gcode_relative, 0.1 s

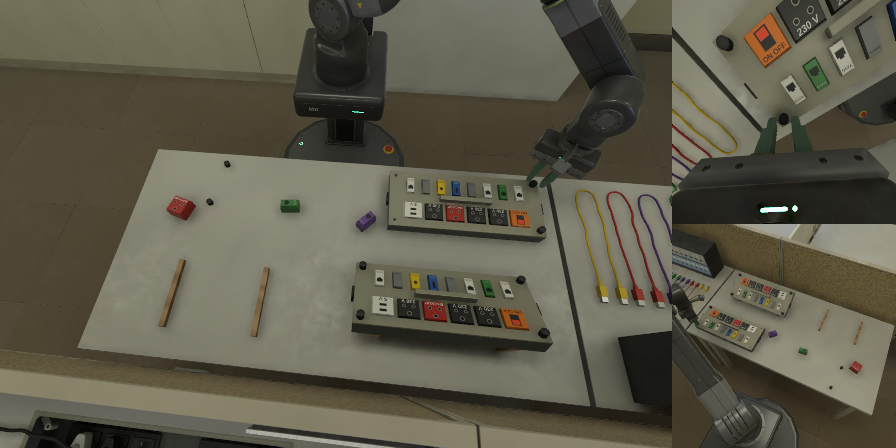R 389 497 782, 0 0 -100, -50 -87 0, 21. Base. Camera 843 76 1430, -41 -6 -91, -10 99 -2

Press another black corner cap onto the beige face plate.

G91 G1 X-0.6 Y-12.0 Z1.8 A0.0 B0.0 C-1.5 S20.6
